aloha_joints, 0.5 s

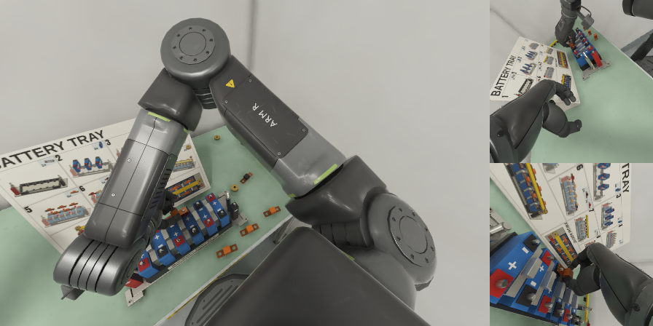R joints 116 -1 -115 122 78 -103 117, 344 -54 104, -1 -50 -86, 99 -11 6, 4, tips 13 34 123, 15 61 126, 6 45 63, -10 43 56, -22 41 51. L joints 67 67 -51 100 113 -86 -55, 419 292 153, 0 0 -100, -4 100 0, 40, tips 15 -19 124, 24 -74 125, 6 -74 125, -10 -40 66, -21 -39 59. Torso joints 263. Base. Head -42 45. Camera 85 -52 531, 48 -47 -74, -67 -74 5
[1.177, 1.161, -0.885, 1.743, 1.979, -1.498, -0.969, 0.42, 0.015, -0.019, 0.124, 0.024, -0.074, 0.125, 0.006, -0.074, 0.125, -0.010, -0.040, 0.066, -0.021, -0.039, 0.059, 2.020, -0.022, -2.006, 2.134, 1.360, -1.798, 2.046, 0.04, 0.013, 0.034, 0.123, 0.015, 0.061, 0.126, 0.006, 0.045, 0.063, -0.010, 0.043, 0.056, -0.022, 0.041, 0.051, 0.263, 0.000, 0.000, 0.000, -0.732, 0.787]

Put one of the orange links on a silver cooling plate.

[1.066, 1.432, -0.848, 1.892, 2.021, -1.307, -0.839, 0.42, 0.015, -0.019, 0.124, 0.024, -0.074, 0.125, 0.006, -0.075, 0.125, -0.010, -0.040, 0.066, -0.021, -0.039, 0.059, 2.023, -0.017, -2.007, 2.134, 1.357, -1.795, 2.040, 0.10, 0.013, 0.030, 0.124, 0.015, 0.064, 0.126, 0.006, 0.045, 0.063, -0.010, 0.042, 0.056, -0.021, 0.041, 0.052, 0.262, 0.000, 0.000, 0.000, -0.729, 0.787]
